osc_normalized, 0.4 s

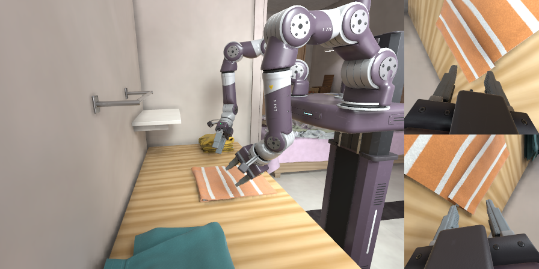R 421 -187 879, 43 53 -73, 37 64 68, 54. L 421 96 878, 37 -58 -72, -37 62 -69, 54. Base. Camera 627 756 1212, -14 -96 -26, -99 15 -3

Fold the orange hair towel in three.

[-0.073, 0.019, 0.021, -0.031, 0.100, -0.310, -0.15, -0.072, -0.018, 0.021, 0.022, 0.120, 0.297, -0.15, 0.000, 0.000, 0.000]
